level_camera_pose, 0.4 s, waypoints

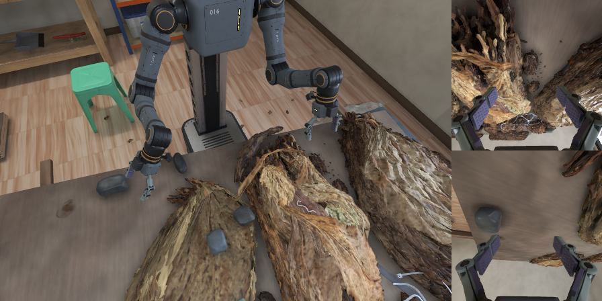R -304 789 355, -47 79 -39, 63 -1 -78, 99. L 381 735 554, 14 93 -34, 92 0 39, 106. Camera 896, 2 84 55, 100 -2 0
R424697339453579461563499422099 L595684389514593466592500539106

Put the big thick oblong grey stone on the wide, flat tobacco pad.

R397700354438577482528500404099
